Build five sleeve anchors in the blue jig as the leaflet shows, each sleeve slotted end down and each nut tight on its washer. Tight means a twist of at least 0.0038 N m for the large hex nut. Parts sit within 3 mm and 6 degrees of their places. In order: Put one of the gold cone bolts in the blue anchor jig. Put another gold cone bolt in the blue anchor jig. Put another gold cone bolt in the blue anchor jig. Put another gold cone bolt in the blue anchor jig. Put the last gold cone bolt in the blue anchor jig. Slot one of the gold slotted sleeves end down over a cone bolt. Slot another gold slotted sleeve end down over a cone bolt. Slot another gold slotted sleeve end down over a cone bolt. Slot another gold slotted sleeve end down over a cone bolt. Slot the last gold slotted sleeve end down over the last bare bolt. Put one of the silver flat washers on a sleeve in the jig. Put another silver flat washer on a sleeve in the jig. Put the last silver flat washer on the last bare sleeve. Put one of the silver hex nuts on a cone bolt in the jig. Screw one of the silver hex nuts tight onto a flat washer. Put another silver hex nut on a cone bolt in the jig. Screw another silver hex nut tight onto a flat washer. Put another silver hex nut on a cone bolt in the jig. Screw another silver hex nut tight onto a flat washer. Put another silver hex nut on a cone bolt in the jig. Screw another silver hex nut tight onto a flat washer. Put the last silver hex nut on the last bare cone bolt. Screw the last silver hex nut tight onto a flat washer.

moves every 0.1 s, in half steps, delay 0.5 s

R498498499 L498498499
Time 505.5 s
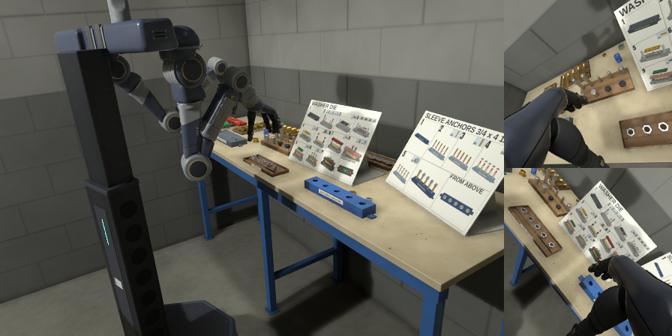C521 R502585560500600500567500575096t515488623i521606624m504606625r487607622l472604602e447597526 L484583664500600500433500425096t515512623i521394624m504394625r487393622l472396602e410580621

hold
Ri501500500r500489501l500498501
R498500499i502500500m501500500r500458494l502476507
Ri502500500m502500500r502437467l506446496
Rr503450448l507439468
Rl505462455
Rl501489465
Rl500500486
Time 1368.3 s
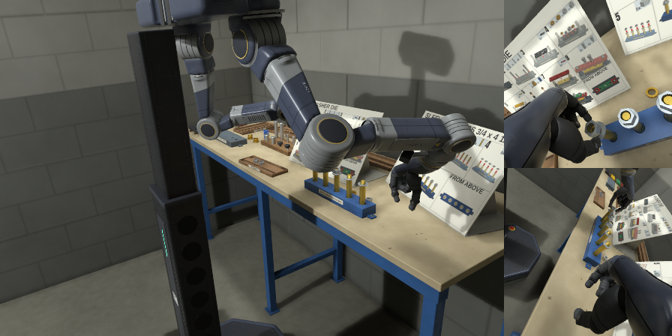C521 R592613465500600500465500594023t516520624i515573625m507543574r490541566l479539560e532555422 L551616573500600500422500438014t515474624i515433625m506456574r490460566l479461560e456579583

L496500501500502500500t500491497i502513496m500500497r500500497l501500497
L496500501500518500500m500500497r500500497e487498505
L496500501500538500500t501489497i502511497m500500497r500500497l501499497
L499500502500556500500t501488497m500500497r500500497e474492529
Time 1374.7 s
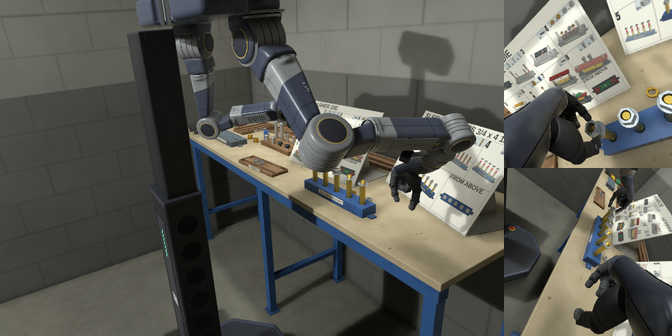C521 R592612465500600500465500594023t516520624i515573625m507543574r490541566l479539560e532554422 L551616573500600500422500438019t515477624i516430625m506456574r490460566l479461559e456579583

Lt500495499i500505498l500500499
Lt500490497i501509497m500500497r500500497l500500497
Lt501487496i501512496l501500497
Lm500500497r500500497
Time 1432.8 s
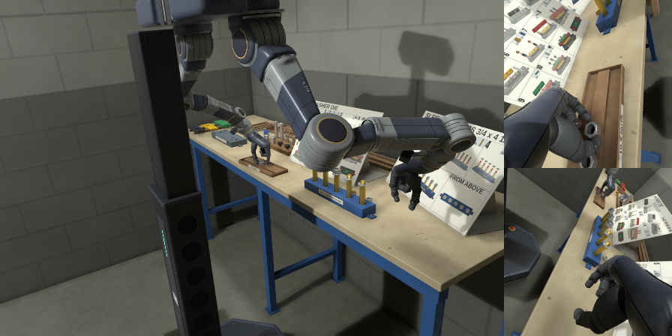C521 R592612465500600500465500594023t516520624i515573625m507543574r490541566l479539560e532554422 L501642643501600500408501538016t515474624i515429626m507457574r490460566l479461559e426556613

Lt500495499i501508498m500500499r500500499
Lt501491497i502512496m500500497r500500497l500500498
Ll501500497
L496500501t501490497m500500497r500500497
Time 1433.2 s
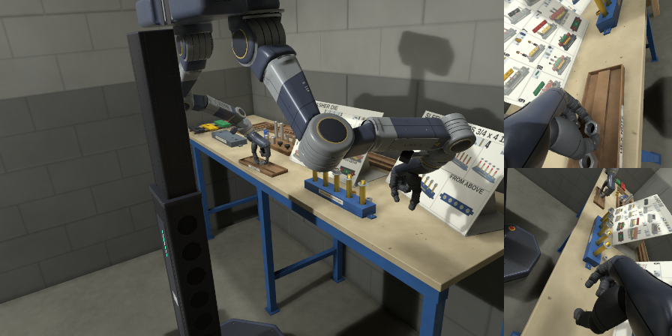C521 R592612465500600500465500594023t516520624i515573625m507543574r490541566l479539560e532554422 L501641643501600500408501538010t515471625i515435626m507457574r490460566l479461559e426556613

L498498500m500500497r500500497l501499497
L498494499i501510498m500500497r500500497
L498488499
L498484500m500500497r500500497l500500498e492488508
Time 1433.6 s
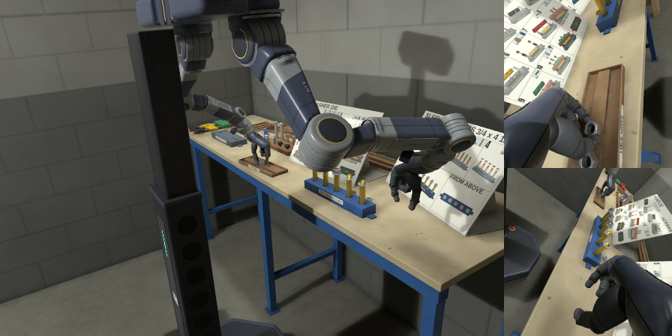C521 R592612465500600500465501594023t516520624i515573625m507543574r490541566l479539560e532554422 L501642643500600500408500538009t515471625i515437626m507456572r490460564l479461558e426556613

L498482500
L498484499m500500497r500499497l500500498
L498486499
L500490500m500499497l500499499
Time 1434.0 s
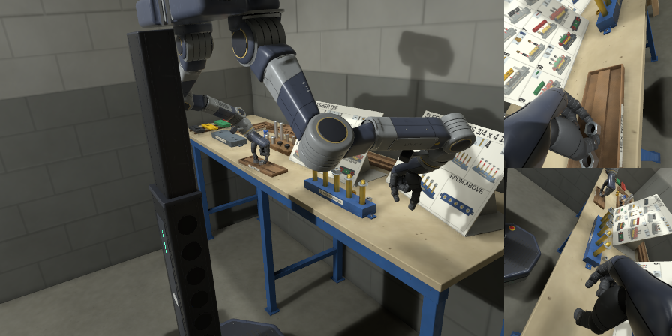C521 R592612465500600500465501594023t516520624i515573625m507543574r490541566l479539560e532554422 L501640644500600500408500538009t515471624i515437626m507456568r490460560l479460555e425556613

L500494500
Lr499499499l500499499
L498498499
hold
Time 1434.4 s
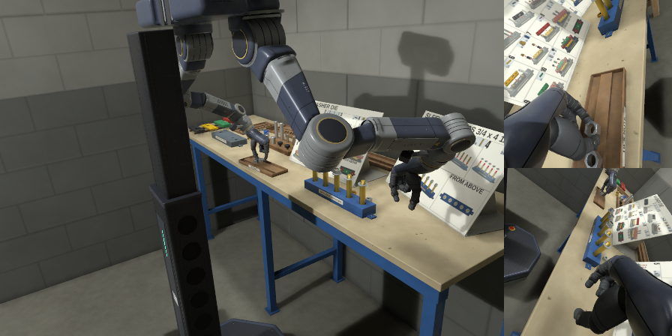C521 R592612465500600500465501594023t516520624i515573625m507543574r490541566l479539560e532555422 L501638644500600500408500538009t515471624i515437626m507456565r490460558l479460552e424554614

Lr500498499l500499500
B500496500
B500486500
B501472500
L502494491502500501500 B502459499
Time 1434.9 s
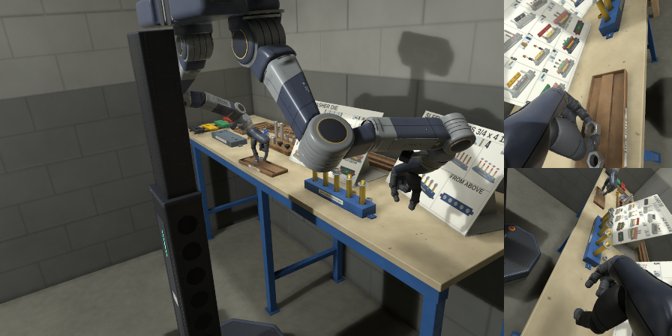C521 R592612465500600500465501594023t516520624i515573625m507543574r490541566l479539560e532555422 L501636644500600500408500538010t515471624i515437626m507455563r490459556l478459551e423554614

B502451499
B501448499
B501450500
L495502503 B501458500
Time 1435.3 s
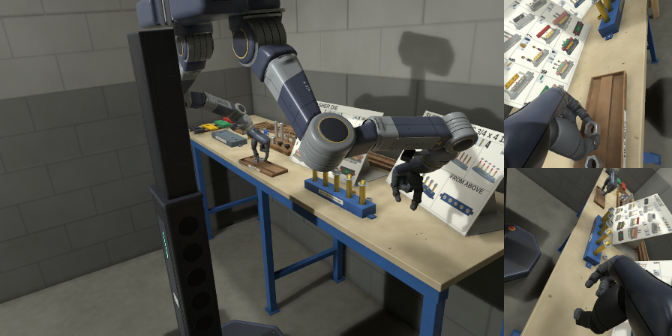C521 R593612463501600499465501593023t516520624i515573625m507543574r490541566l479539560e533555420 L502637641500600499408501538010t515471624i515437626m507455563r490457556l478458551e424554612

B501470500
B501484499
hold
hold
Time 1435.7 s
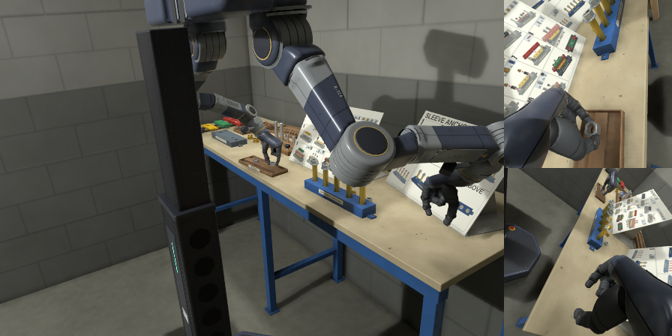C521 R606613441500600500465500594023t516520624i515573625m507543574r490541566l479539560e544554402 L515636621499600501408499539010t515471624i515437626m507455563r490457556l478458551e435553595

hold
hold
hold
hold
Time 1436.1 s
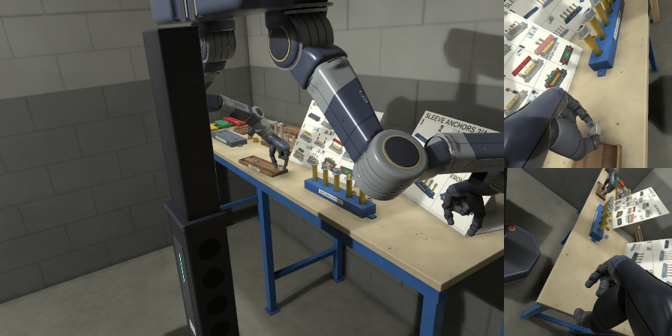C521 R611613432500600500465500594023t516520624i515573625m507543574r490541566l479539560e550555390 L521636611499600501408499539010t515471624i515437626m507455563r490457556l478458551e442553583

hold
hold
hold
L498494499
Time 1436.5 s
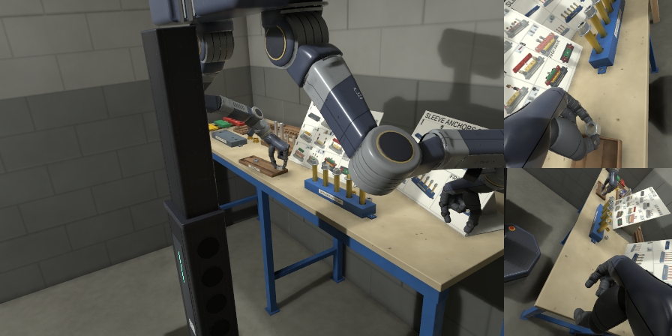C521 R610612433500600499465501594023t516520624i515573625m507543574r490541566l479539560e550555390 L520637612500600500408500539010t515471624i515437626m507455563r490457556l478458551e442553583

L501488496
L504480491
L506474488500498500500
L507466486
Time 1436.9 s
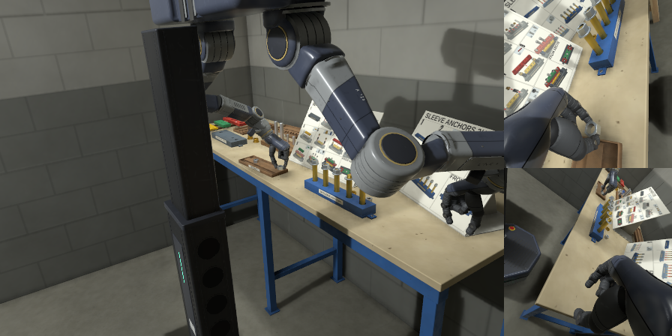C521 R611612433500600500465500594023t516520624i515573625m507543574r490541566l479539560e550555390 L520636612500600500408499539010t515471624i515437626m507455563r490457556l478458551e442553583

L507458484
L507454484500498500500
L510452481e486476509
L511454479500498500500
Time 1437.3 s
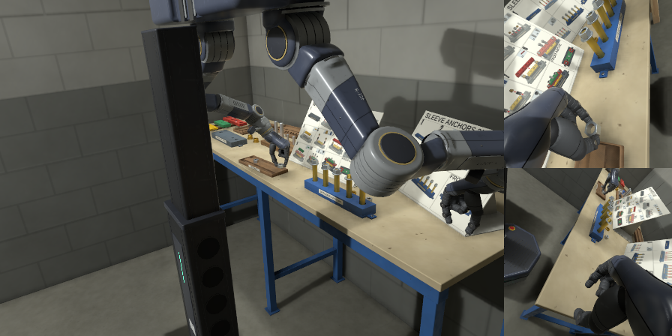C521 R610612433500600500465501594023t516520624i515573625m507543574r490541566l479539560e550555390 L521633610500600501408500539010t515471624i515437626m507455563r490457556l478458551e441553583

L514458474
L521462466500498500500
L524468462500496500500
L528472454498496499500e502490510
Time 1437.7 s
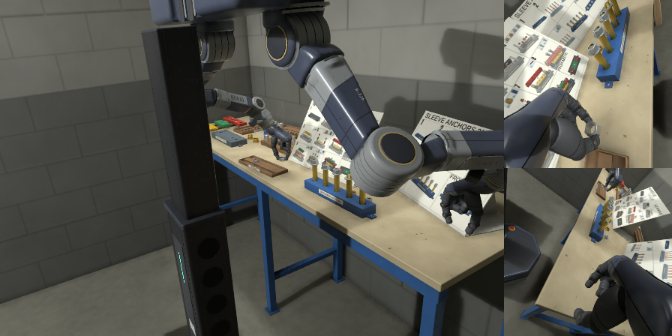C521 R610612433500600500465501594023t516520624i515573625m507543574r490541566l479539560e550555390 L523624607500600501407499537010t515471624i515437626m507455563r490457556l478458551e437550583

L533476447498496499500
L534480443500496500500
L536480442
L538480442500496500500
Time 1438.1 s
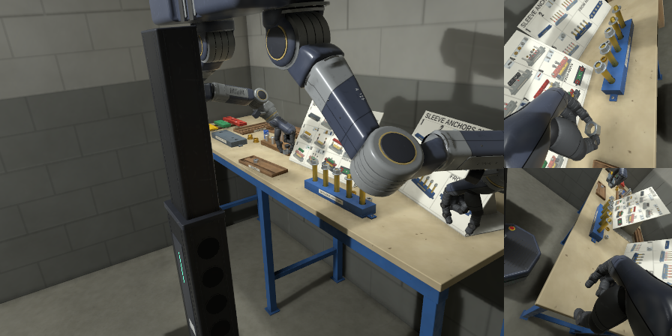C521 R610612433500600500465501594023t516520624i515573625m507543574r490541566l479539560e550554390 L528615600499600501406499535010t515471624i515437626m507455563r490457556l478458551e435545585

L539482439500494500500
L538484442500494498500e529508512
L536484444500492498500
L533488447500486500500
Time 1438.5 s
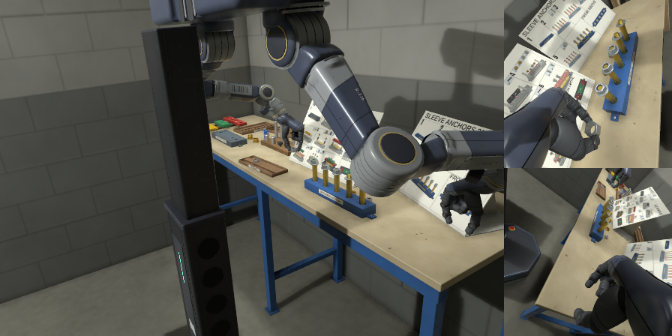C521 R610612433500600500465501594023t516520624i515573625m507543574r490541566l479539560e550555390 L535610589499600500405499533010t515471624i515437626m507455563r490457556l478458551e436544587

L530492452500482500500
L528496454500478500500
L527498457500476500500
L525500457501474498500
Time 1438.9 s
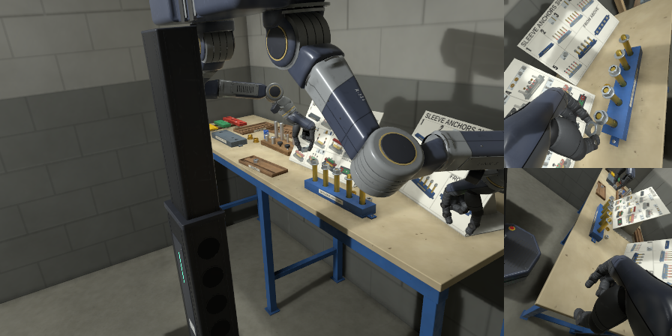C521 R610612433500600500465501594023t516520624i515573625m507543574r490541566l479539560e550555390 L545606575500600500404500528010t515471624i515437626m507455563r490457556l478458551e444546590

L523500460501472498500
L524500462500472500500
L524500462500472500500
L524502462500472500500
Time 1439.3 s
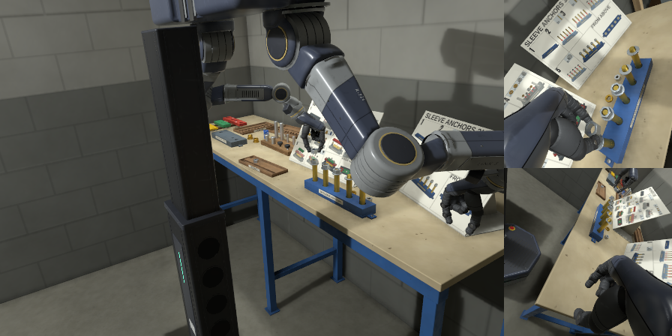C521 R610612433500600500465501594023t516520624i515573625m507543574r490541566l479539560e550555390 L551605565499600500401499514010t515471624i515437626m507455563r490457556l478458551e448552587

L526502461502472500500
L525500459502472500500
L523500460500474500500
L522500462500474500500
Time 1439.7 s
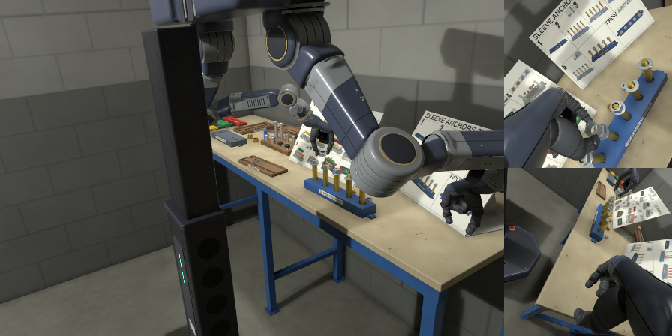C521 R610612433500600500465501594023t516520624i515573625m507543574r490541566l479539560e550555390 L557606556500600500400500493010t515471624i515437626m507455563r490457556l478458551e455564578

L522500462502472500500t502490498
L522502462502472500500
L522502462500474500500
L521502466500476498500
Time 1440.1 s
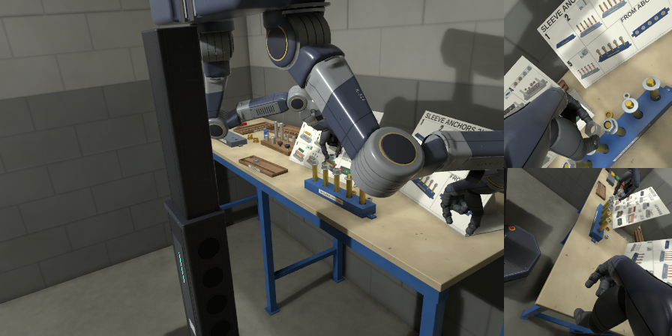C521 R611612433500600500465501594023t516520624i515573625m507543574r490541566l479539560e550555390 L563606547500600500404500472010t515471624i515437626m507455563r490457556l478458551e464573565

L518504471500480498500
L513506476500484498500
L508506482500490500500
L502506491500494500500
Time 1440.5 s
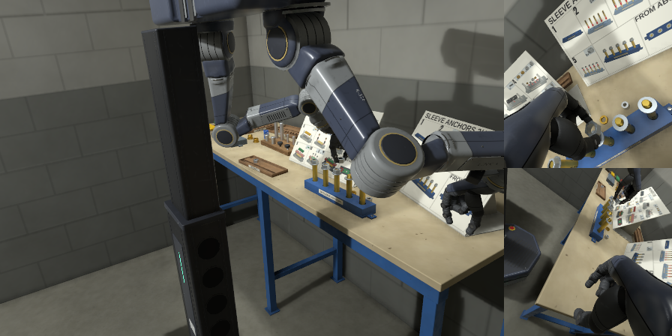C521 R611612432500600500465500594023t516520624i515573625m507543574r490541566l479539560e550555390 L569607538499600500413499450010t516471625i515437626m507455563r490457556l478458551e476578554

L500506498
L498506499
L498504500
hold
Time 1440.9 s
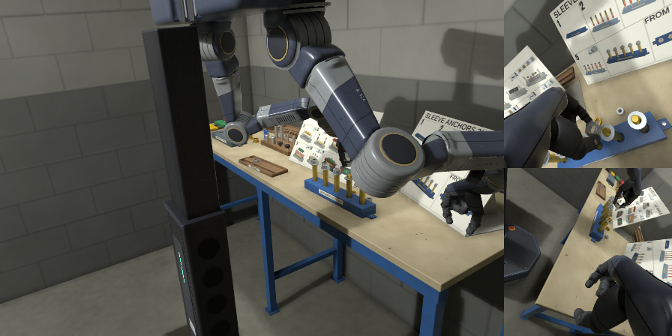C521 R611612433500600500465501594023t516520624i515573625m507543574r490541566l479539560e550555390 L573608532499600500421500439010t516471625i515437626m507455563r490457556l478458551e485577555

L496500501
hold
hold
hold
